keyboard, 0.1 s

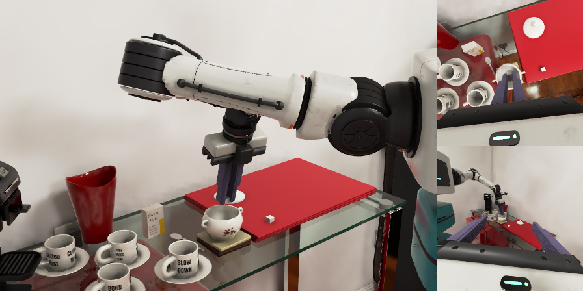R 592 348 1101, -99 7 13, 14 5 99, 128. L 7 521 1107, -15 95 26, 87 0 50, 14. Camera 638, -1 34 94, 100 2 0

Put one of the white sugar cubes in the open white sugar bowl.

L> a2 f4 x14
